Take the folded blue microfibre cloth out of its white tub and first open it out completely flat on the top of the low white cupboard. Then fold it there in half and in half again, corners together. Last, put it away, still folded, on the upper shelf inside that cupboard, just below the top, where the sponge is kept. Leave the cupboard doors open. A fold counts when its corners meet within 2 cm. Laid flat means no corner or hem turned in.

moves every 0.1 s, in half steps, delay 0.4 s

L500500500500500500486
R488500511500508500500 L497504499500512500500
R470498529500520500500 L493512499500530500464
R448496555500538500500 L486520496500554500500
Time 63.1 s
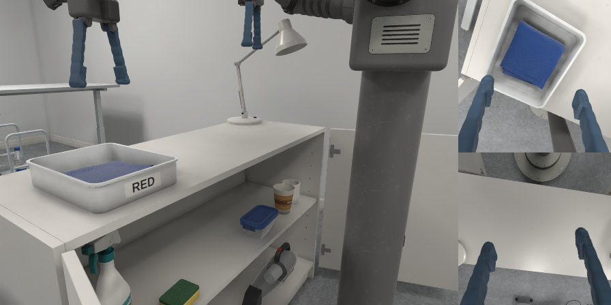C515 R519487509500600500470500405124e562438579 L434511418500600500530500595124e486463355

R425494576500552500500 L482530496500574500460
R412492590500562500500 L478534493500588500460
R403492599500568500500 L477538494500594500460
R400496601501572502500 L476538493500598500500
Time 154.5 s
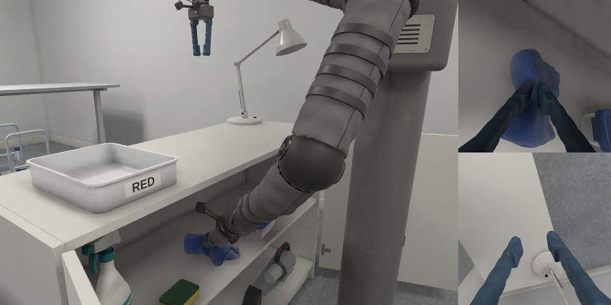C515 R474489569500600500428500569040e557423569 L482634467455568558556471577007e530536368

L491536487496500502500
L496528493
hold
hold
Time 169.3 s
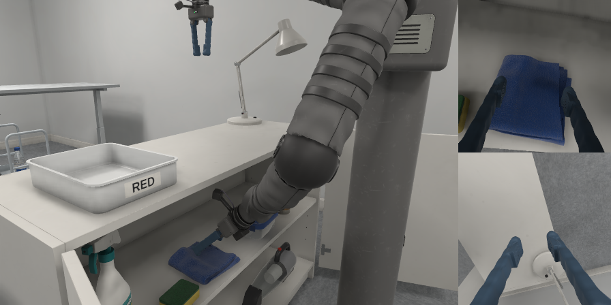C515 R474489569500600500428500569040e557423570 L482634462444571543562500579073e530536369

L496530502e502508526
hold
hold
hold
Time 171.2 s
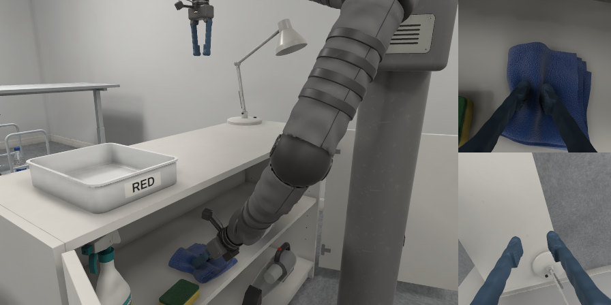C515 R474489569500600500428500569040e557423570 L477645459447572545564500577012e530538375

L502498499500500500495
L506480508501498502495
L514456518502498504500
L525424530505496504500
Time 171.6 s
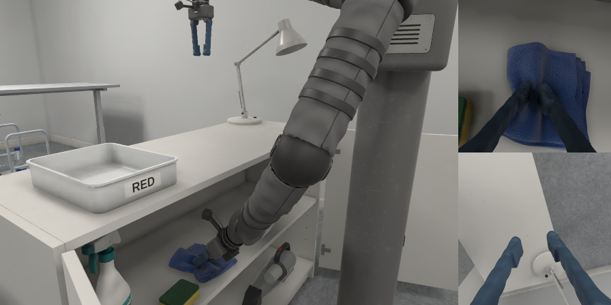C515 R474489569500600500428500569040e557423570 L477645459447572545564500577009e530538375

L532404539506496508500e503490462
L531404538506494508500
L527416533
L517444523503496505500
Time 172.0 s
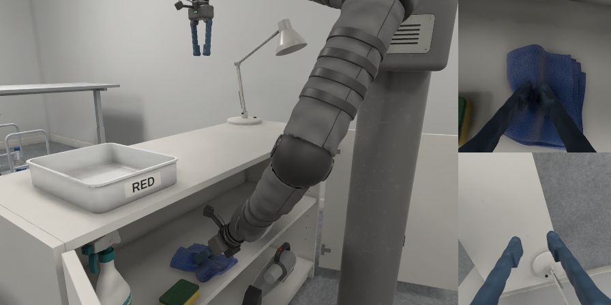C515 R474489569500600500428500569040e557423570 L479640461445571545563500577009e530537373

hold
hold
hold
hold
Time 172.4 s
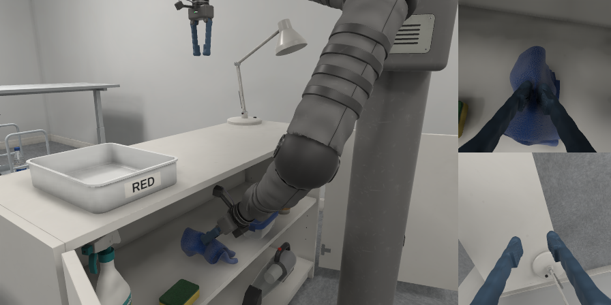C515 R474489569500600500428500569040e557423570 L483628466442568545562500579009e530536369

hold
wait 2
L517484518505500504500
L536466538506502508500
L558444562512504514500e535518511
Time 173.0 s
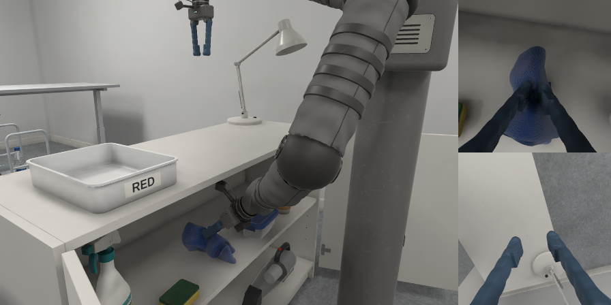C515 R474489569500600500428500569040e557423570 L484625467441567545561500579009e531536368

L574430576514506518500e540522515
L588426571514516518500
L600430556512532514500
L604442526507552510500
L606454498504570503500
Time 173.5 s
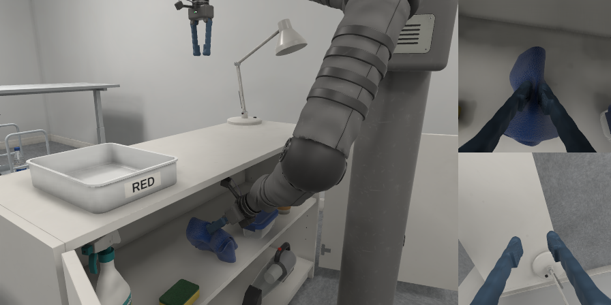C515 R474489569500600500428500569040e557423570 L489620473439563549562500578009e535538369

L607460479500584500500e408420417
L607462468498590496500e390406425
L603458463494592497500
L597452462489592497500
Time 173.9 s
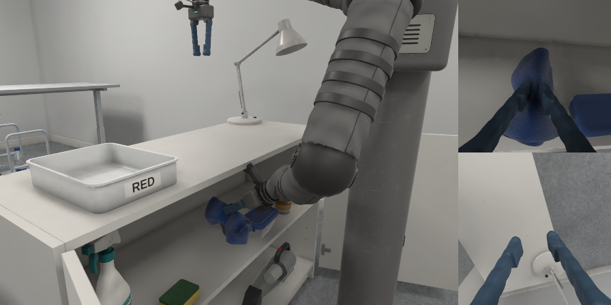C515 R474489569500600500428500569040e557423569 L502611481442556559572500570009e537538367

L588444462484592500500
L580440462480590501500
L571434462477588503500e337342573
L564428463474588502500e342326607
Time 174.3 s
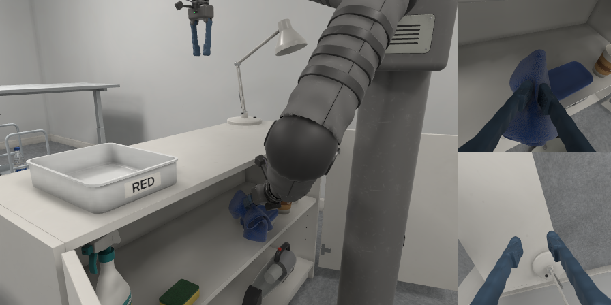C515 R474489569500600500428500569040e557423569 L520604477476557579596501528008e518523355

L555418466474584502500
L544408468476576502500
L527390474483556502500
L513372482
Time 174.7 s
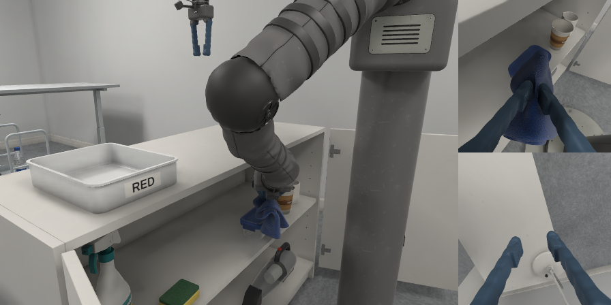C515 R474489569500600500428500569040e557423569 L533594472511564576598503483008e496502362

L502356490495516498500
L497348499
L493344504501504497500
L490344507
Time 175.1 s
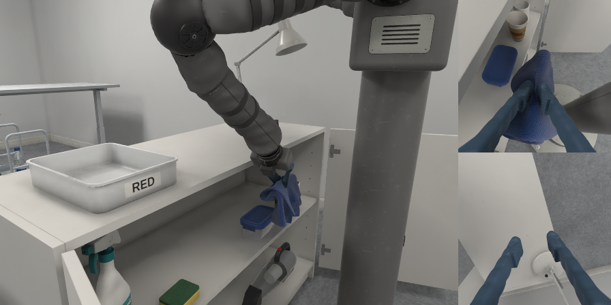C515 R474489569500600500428500569040e557423569 L540580468535572560586501449007e480474379

L486346516503502496500
L481352528503500496500
L474370550501478493500
L466394568496454488500
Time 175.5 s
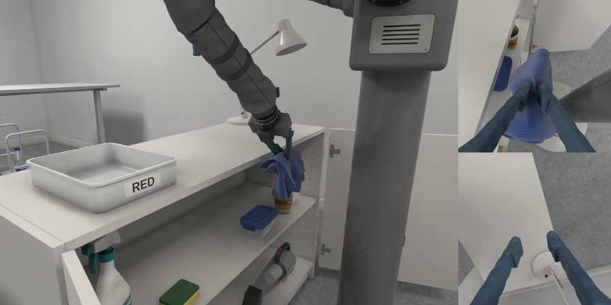C515 R474489569500600500428500569040e557423569 L540557468538572558584500445007e478451380

L457418589493432483500e504484507
L449434604492420481500e494512526
L443448614492414481500e488528550
L439456616492410481500e485534569
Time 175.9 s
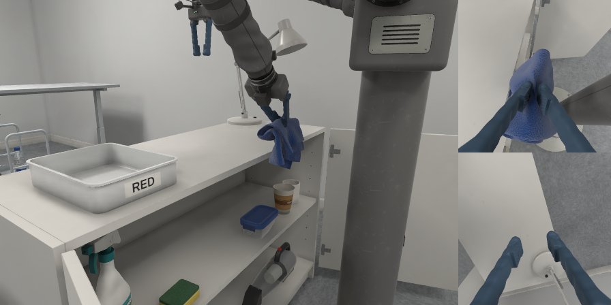C515 R474489569500600500428500569040e557423569 L537535473536571560586499449007e482430381

L438468610498412476500e482556568
L440480604507414471500e480584556
L440494595518418466500e478616539
L439504589523420463500
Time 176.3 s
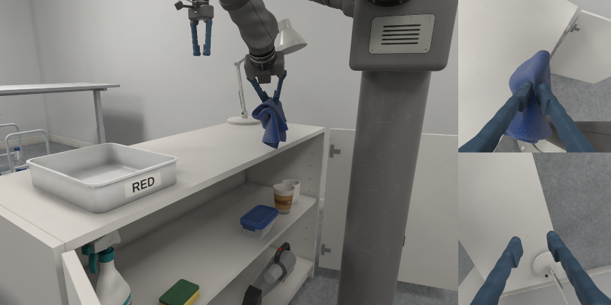C515 R474489569500600500428500569040e557423569 L529525488517572567599489487007e481431388

L436514584529422462500
L435520582531422461500
L434524576531422461500e506656533
L436528568531424461500e516646534
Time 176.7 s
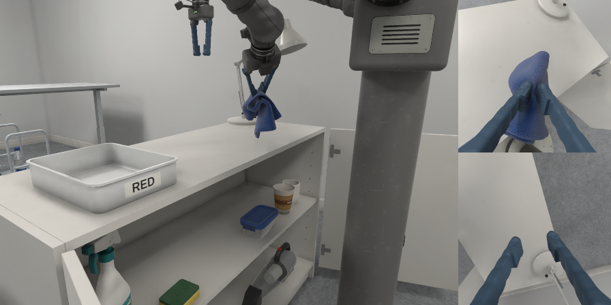C515 R474489569500600500428500569040e557423569 L521522504497570572592474529007e478444396

L439540539531440465500e520632503
L444556509530458471500
L446568475522476482500
L447574451511490492500
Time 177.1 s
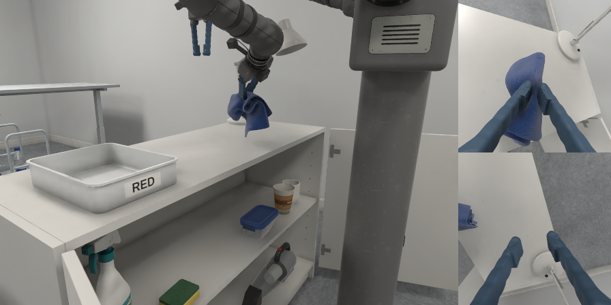C515 R474489569500600500428500569040e557423569 L511524517481561577566450556007e478466401

L449572439498496501500e510530425
L451568433487498509500e502502444
L454562434470500520500e493472483
L455556436453500534500e487452527
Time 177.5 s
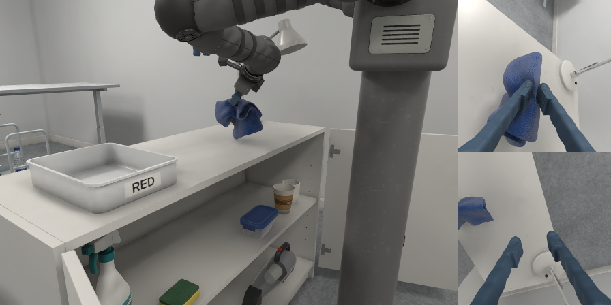C515 R474489569500600500428500569040e557423570 L503532519472554579544434561007e481482394

L456550439438500545500e485442565
L460544442429498549500e488442592
L462538446425498551500e494448612
L464532449423498552500e504458622
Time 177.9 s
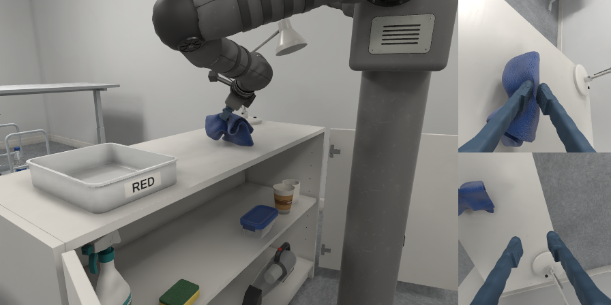C515 R474489569500600500428500569040e557423570 L495542509468558575548441566007e480480389

L470528457431498548500e510472617
L478526467440500541500e514486603
L488530482465498523500e513504568
L499536498490498507500
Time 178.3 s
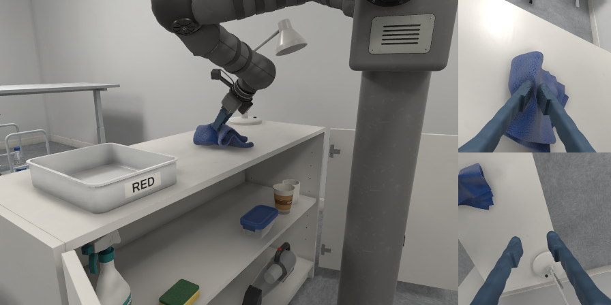C515 R474489569500600500428500569040e557423569 L489549500452570553558480579006e479472403

L506538508511498492500
L509532513523500483500
L507522510521500484500
hold
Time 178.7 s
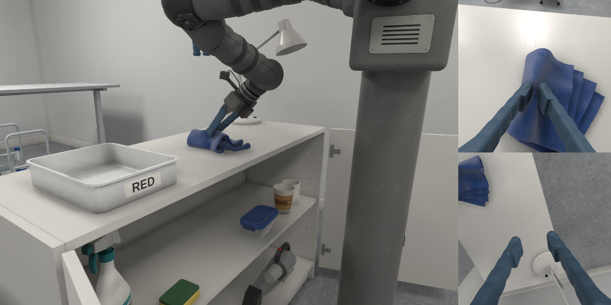C515 R474489569500600500428500569040e557423569 L486554496438571533558514580006e481472414

L504506503
hold
hold
hold
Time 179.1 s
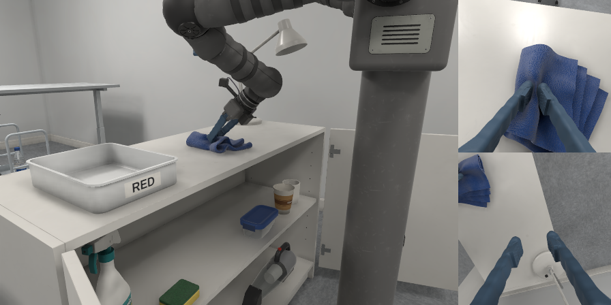C515 R474489569500600500428500569040e557423570 L487558497442572539558502581006e481476410

L500502500500502500532
L500504500
hold
hold
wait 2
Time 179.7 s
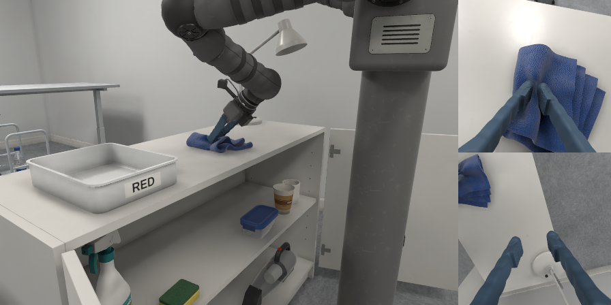C515 R474489569500600500428500569040e557423570 L487559498443572541559500581006e481476409

L502498499500498500518
L504488498
L507472496e496480500
L513452495e492468498
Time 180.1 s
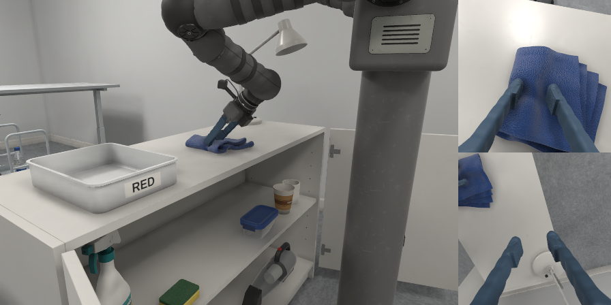C515 R474489569500600500428500569040e557423569 L487559498444572541559500581038e481476409

L519440497495500491497e492450502
L526444502483500477500e492432511
L532454510472500460493e494416523
L542464519460500446500e500414538
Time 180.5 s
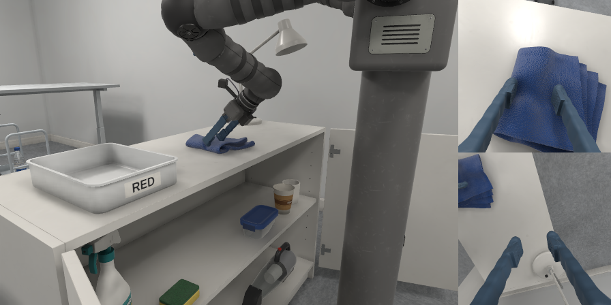C515 R474489569500600500428500569040e557423569 L488557497443572540558500581056e480474409

L547468525455500436497
L553468531452500431500
L553470531454500431500
L549472528461500439500
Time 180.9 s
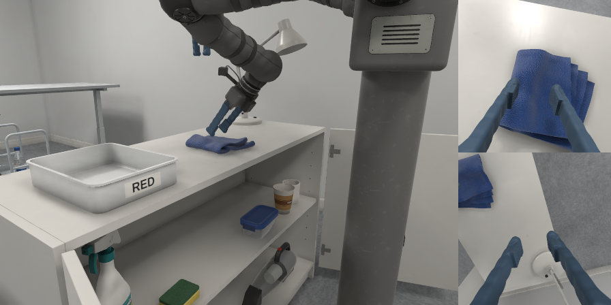C515 R474489569500600500428500569040e557423569 L491549497452581534558500581049e479464412

L537476523470500452500
L525484514481500469500
L513492507492500484497
hold
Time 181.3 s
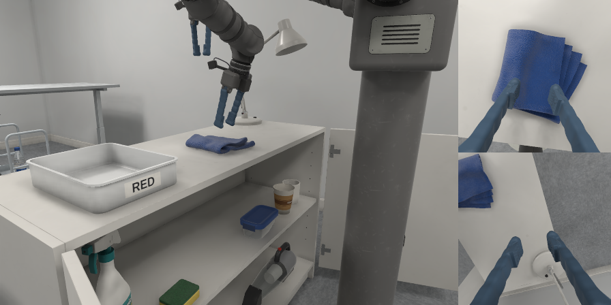C515 R474489569500600500428500569040e557423569 L498545501483598511558501581046e481456421

hold
hold
hold
hold
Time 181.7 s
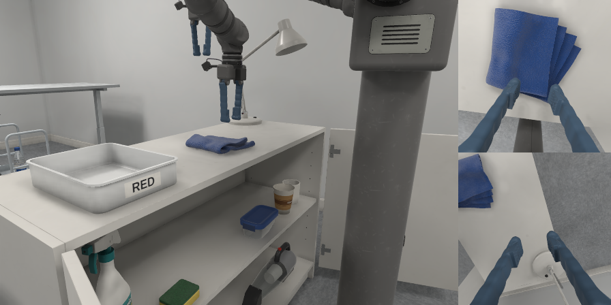C515 R474489569500600500428500569040e557423569 L502542503499600500558500581046e483455425

hold
L506520506
L510542510500500500497
L517570518
L520586521
L518584517
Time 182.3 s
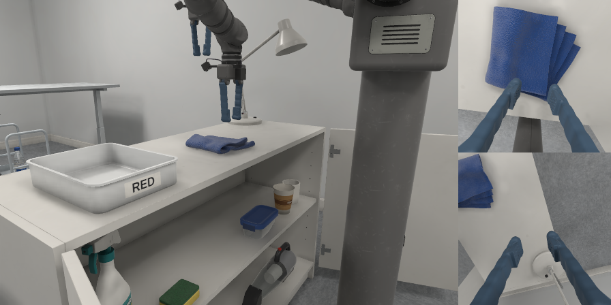C515 R474489569500600500428500569040e557423570 L502542503500600500558500581043e483455425

L514570513
L507554510
L504542503
L501528502
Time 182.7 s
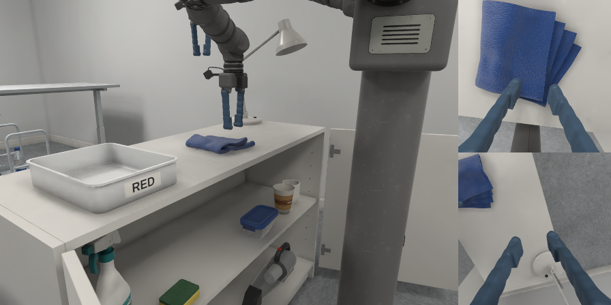C515 R474489569500600500428500569040e557423569 L504552506500600500558500581040e485463429

hold
hold
hold
L502504499500500500490
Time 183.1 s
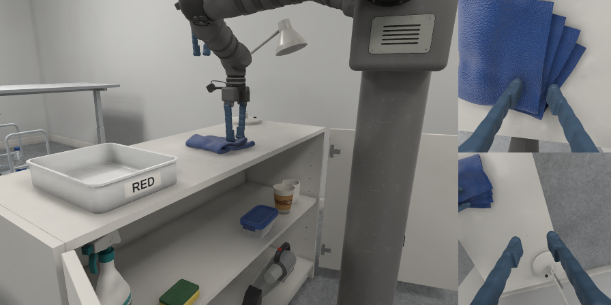C515 R474489569500600500428500569040e557423569 L506560507500600500558500581040e486468431

L502504499500500500490
L502504499500500500490
hold
L501504502501500497490
L501504502501500497490
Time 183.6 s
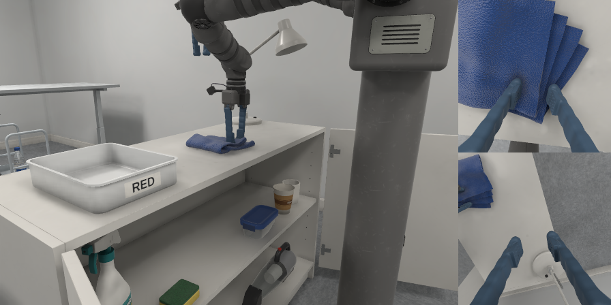C515 R474489569500600500428500569040e557423570 L506562507499600500558500581040e486469431

L501502502501500497490
L500502500500500500490
L502502499500500500493
L502502499500500500495
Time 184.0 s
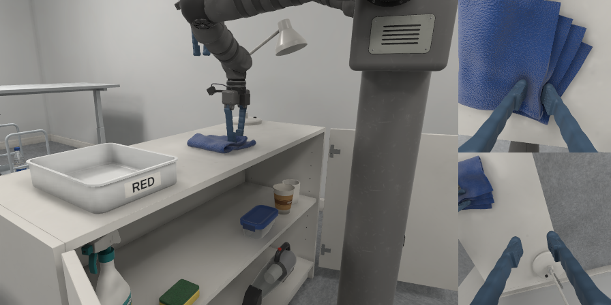C515 R474489569500600500428500569040e557423570 L506562507500600500558500581021e486469431

hold
hold
hold
hold
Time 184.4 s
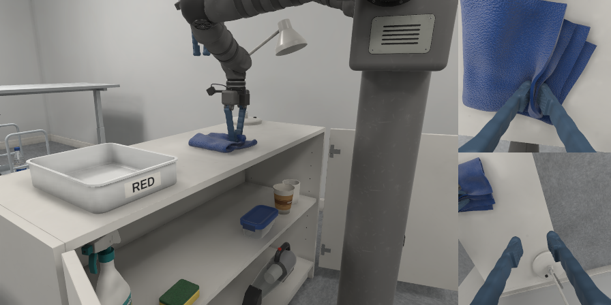C515 R474489569500600500428500569040e557423569 L506562507500600500558500581006e486469431

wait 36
L499498498
L493476490
L485454481
L480436472
L480432470
L486448478
L491470487
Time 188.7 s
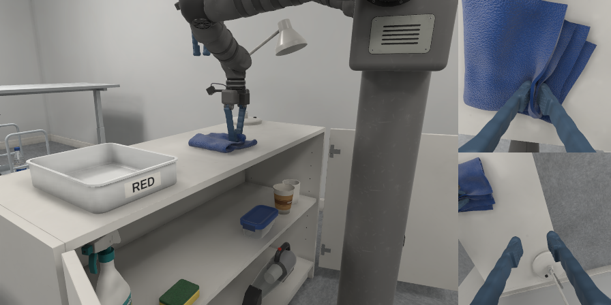C515 R474489569500600500428500569040e557423569 L505560506500600500559500581006e485467430

hold
hold
hold
hold
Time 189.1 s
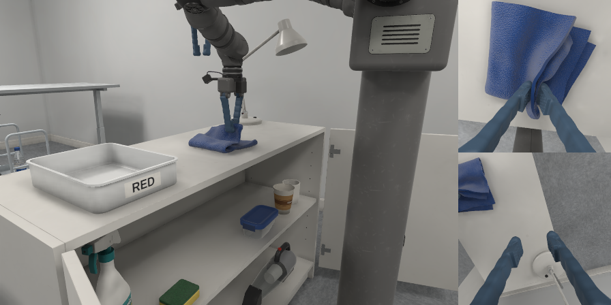C515 R474489569500600500428500569040e557423570 L502551502500600500558500581006e483461425

L485482485
L470462469
L447438447
L434424431
L422424417
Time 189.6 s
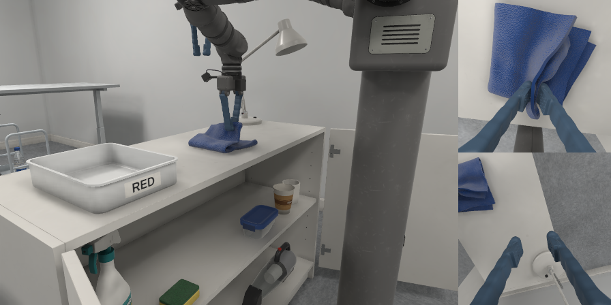C515 R474489569500600500428500569040e557423569 L502550502500600500559500581006e483460425

L414434407
L409466401
L405502399
L409540401
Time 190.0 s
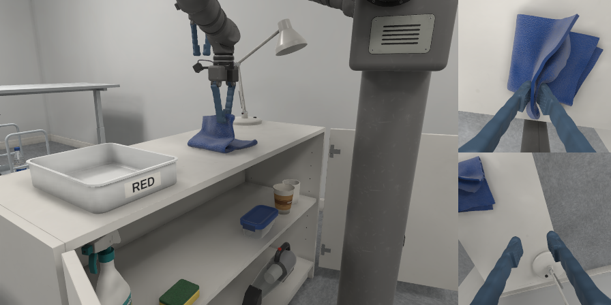C515 R474489569500600500428500569040e557423570 L493540493500600500558500581006e479453413

L414566407
L424582416
L433586425
L447582438
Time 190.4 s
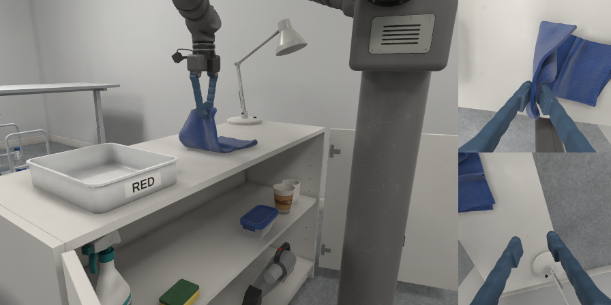C515 R474489569500600500428500569040e557423570 L479538478500600500559500581006e477452397

L459576452
L467570463
L472564469501500502528
L477546474
